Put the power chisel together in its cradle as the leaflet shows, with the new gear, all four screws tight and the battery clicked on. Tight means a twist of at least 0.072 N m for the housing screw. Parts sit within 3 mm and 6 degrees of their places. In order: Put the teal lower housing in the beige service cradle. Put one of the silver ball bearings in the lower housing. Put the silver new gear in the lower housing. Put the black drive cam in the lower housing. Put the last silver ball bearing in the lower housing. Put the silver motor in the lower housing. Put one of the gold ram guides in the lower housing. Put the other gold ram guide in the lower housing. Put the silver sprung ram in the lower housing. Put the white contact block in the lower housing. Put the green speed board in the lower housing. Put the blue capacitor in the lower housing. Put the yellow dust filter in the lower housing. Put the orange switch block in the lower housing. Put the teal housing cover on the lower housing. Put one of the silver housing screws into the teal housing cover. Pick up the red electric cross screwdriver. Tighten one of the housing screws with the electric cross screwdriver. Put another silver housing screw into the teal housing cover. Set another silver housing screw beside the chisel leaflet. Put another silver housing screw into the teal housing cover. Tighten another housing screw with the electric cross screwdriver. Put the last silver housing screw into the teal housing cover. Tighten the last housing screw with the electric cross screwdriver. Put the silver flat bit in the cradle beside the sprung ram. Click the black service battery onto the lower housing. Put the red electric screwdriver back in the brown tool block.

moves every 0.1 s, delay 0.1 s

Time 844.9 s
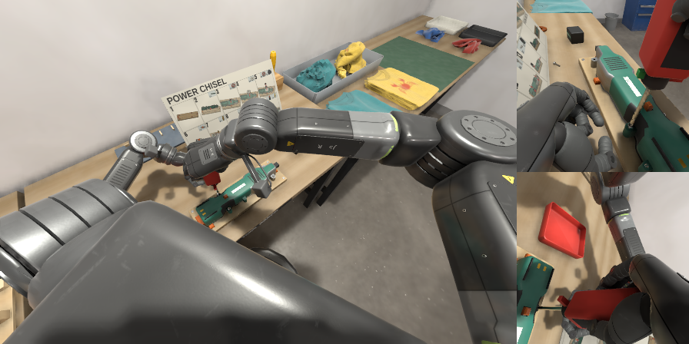C558 R468597310482591538407497464029t515524624i521568625m506569625r488568622l473563609e574552291 L456632320539574445419500442005t517468607i518439608m506457574r490459566l479461559e395607261 E526557

hold
hold
hold
hold
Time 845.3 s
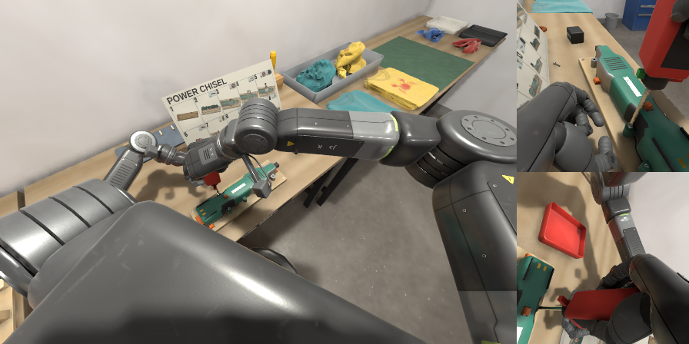C558 R468597310482591538407497464029t515524624i521568625m506569625r488568622l473563609e574552291 L456632320539574445419500442005t517468607i518439608m506457574r490459566l479461559e395607261 E526557

hold
hold
hold
hold
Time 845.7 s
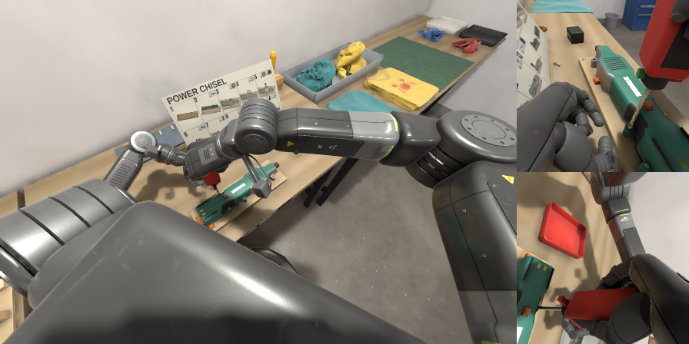C558 R468597310482591538407497464029t515524624i521568625m506569625r488568622l473563609e574552291 L456632320539574445419500442005t517468607i518439608m506457574r490459566l479461559e395607261 E526557

hold
hold
hold
hold
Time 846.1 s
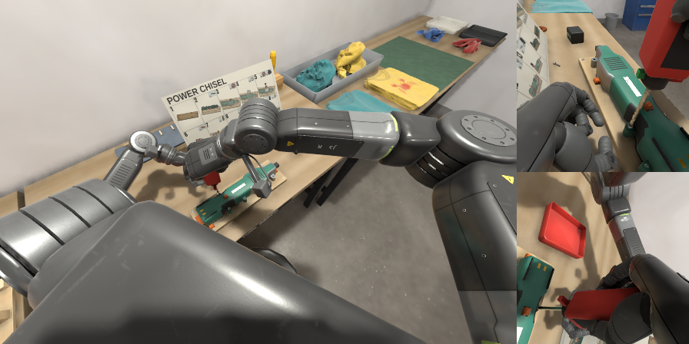C558 R468597310482591538407497464029t515524624i521568625m506569625r488568622l473563609e574552291 L456632320539574445419500442005t517468607i518439608m506457574r490459566l479461559e395607261 E526557

hold
hold
hold
hold
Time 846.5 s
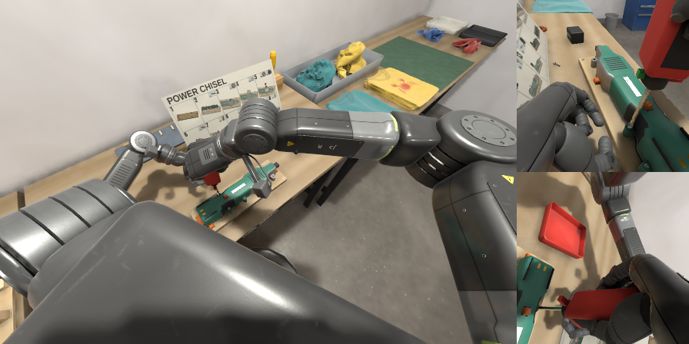C558 R468597310482591538407497464029t515524624i521568625m506569625r488568622l473563609e574552291 L456632320539574445419500442005t517468607i518439608m506457574r490459566l479461559e395607261 E526557

hold
hold
hold
hold
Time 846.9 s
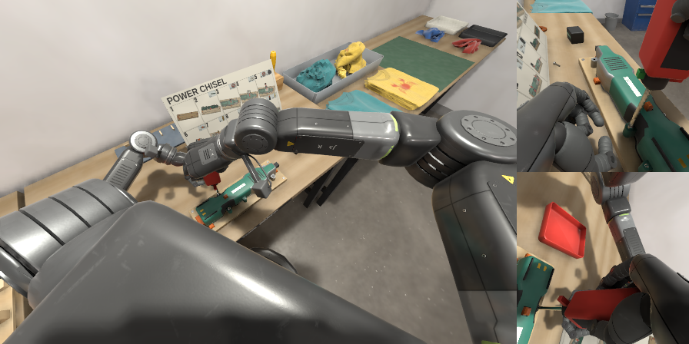C558 R468597310482591538407497464029t515524624i521568625m506569625r488568622l473563609e574552291 L456632320539574445419500442005t517468607i518439608m506457574r490459566l479461559e395607261 E526557

hold
hold
hold
hold
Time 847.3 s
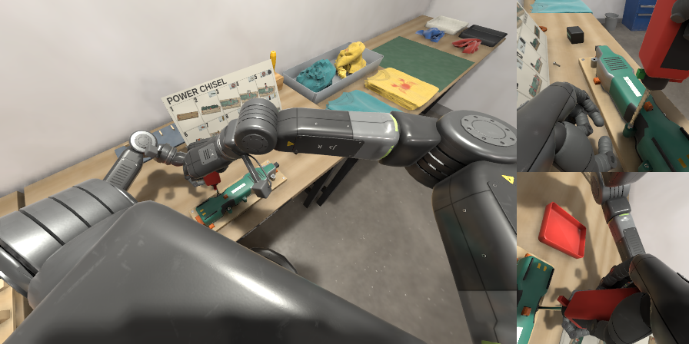C558 R468597310482591538407497464029t515524624i521568625m506569625r488568622l473563609e574552291 L456632320539574445419500442005t517468607i518439608m506457574r490459566l479461559e395607261 E526557

hold
hold
Ri499478492m500488496r501496499l500501500
hold
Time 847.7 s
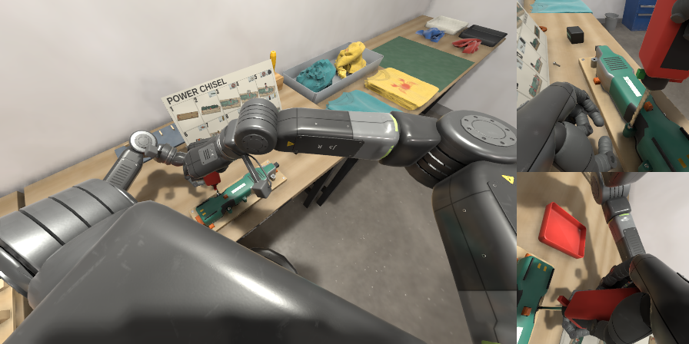C558 R468598310482591538407497464029t515524624i520568625m506569625r488568622l473563609e574552291 L456632320539574445419500442005t517468607i518439608m506457574r490459566l479461559e395607261 E526557

hold
hold
hold
hold
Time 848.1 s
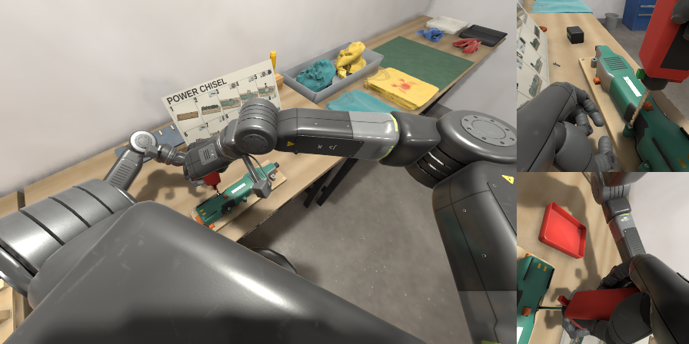C558 R468598310482591538407497464029t515524624i520568625m505569625r488568622l473564609e574552291 L456632320539574445419500442005t517468607i518439608m506457574r490459566l479461559e395607261 E526557

hold
hold
hold
hold
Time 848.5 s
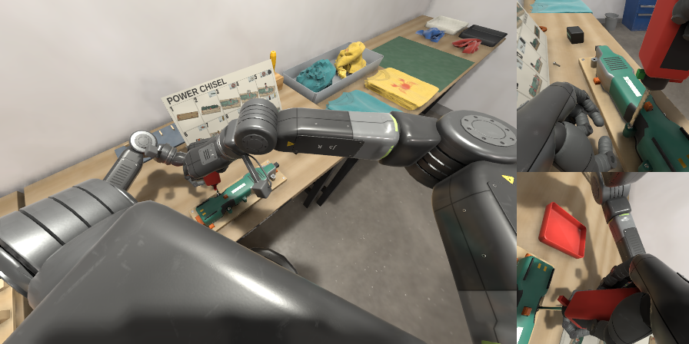C558 R468598310482591538407497464029t515524624i520568625m505569625r488568622l473564609e574552291 L456632320539574445419500442005t517468607i518439608m506457574r490459566l479461559e395607261 E526557

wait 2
R501500500
R501501500
hold
R501501500i500478493l500499500
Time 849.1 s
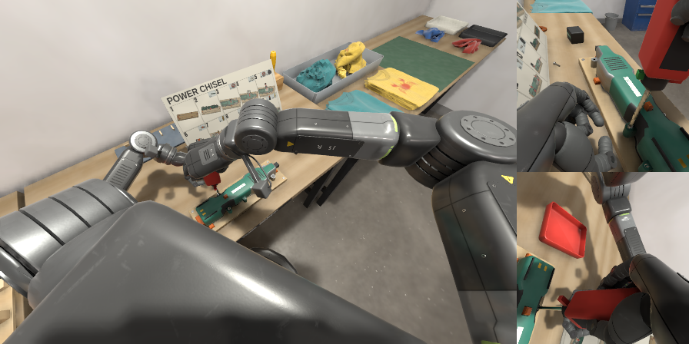C558 R468598310482591538407497464029t515524624i520568625m505569625r488568622l473564609e574552291 L456632320539574445419500442005t517468607i518439608m506457574r490459566l479461559e395607261 E526557

hold
hold
R501502500
hold
